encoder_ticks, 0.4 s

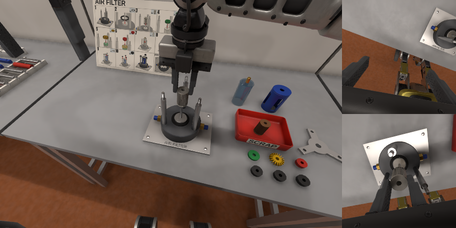R joints 100 15 -89 92 -80 93 -94, 417 0 178, 0 1 -100, -14 -99 -1, 31. L joints -16 133 43 114 -44 89 -134, 331 230 314, 0 0 -100, 0 -100 0, 110. Torso joints 409. Base. Head 5 50. Camera 116 7 428, 64 6 -77, 9 -100 0
3190,2217,1036,3100,1141,3103,981,31,1868,3567,2533,3349,1545,3055,528,110,409,0,0,2048,2104,2617

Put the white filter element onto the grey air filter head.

3182,2215,1030,3099,1132,3097,981,24,1867,3567,2534,3349,1545,3055,528,110,409,0,0,2048,2104,2616
